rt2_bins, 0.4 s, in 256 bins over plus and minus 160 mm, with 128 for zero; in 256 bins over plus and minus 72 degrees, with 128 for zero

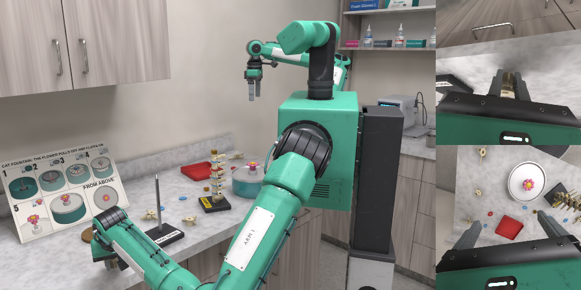R 368 -503 418, 0 0 -100, 0 100 0, 110. L 599 317 36, 30 -35 -89, 77 64 0, 22. Base. Camera -19 1117 679, 32 -91 -28, -95 -32 -3

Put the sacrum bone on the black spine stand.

0 128 128 128 128 128 128 0 127 129 177 128 128 128 223 128 128 128
